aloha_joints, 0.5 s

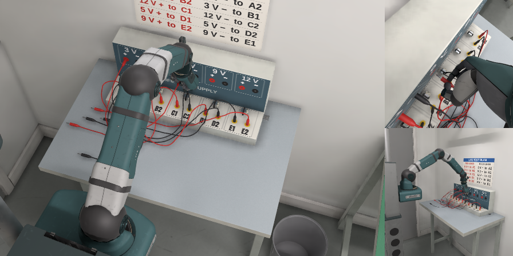R joints -3 51 79 40 94, 696 63 145, 15 61 -78, 8 -79 -60, 0, tips 19 36 106, 19 55 108, 7 45 62. Torso joints 706. Base. Camera -316 -374 1517, 52 20 -83, 36 -93 0
[-0.048, 0.889, 1.385, 0.697, 1.648, 0.00, 0.019, 0.036, 0.106, 0.019, 0.055, 0.108, 0.007, 0.045, 0.062, 0.706, 0.000, 0.000, 0.000]

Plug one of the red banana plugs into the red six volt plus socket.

[-0.049, 0.913, 1.341, 0.695, 1.649, 0.00, 0.019, 0.042, 0.103, 0.020, 0.049, 0.104, 0.007, 0.044, 0.063, 0.706, 0.000, 0.000, 0.000]
